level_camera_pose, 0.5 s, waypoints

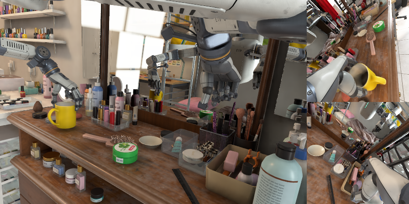R 148 118 490, 0 100 0, 59 -1 81, 28, tips 16 17 107, 16 77 108, 6 44 74, -10 40 66, -21 39 60. L -339 232 819, -1 100 -1, -100 -1 -6, 71, tips 15 -4 125, 24 -90 126, 6 -89 125, -10 -40 61, -21 -40 56. Camera 325, 2 22 98, 100 -8 0
R537530373500600500559499581028t500500500i500500500m500500500r500500500l500500500 L415558455499600499400499494071t500500500i500500500m500500500r500500500l500500500

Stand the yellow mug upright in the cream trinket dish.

R537529372i500499500 L433544450500600499400499494056t502469497i499515500m500516498r500500497l500499497
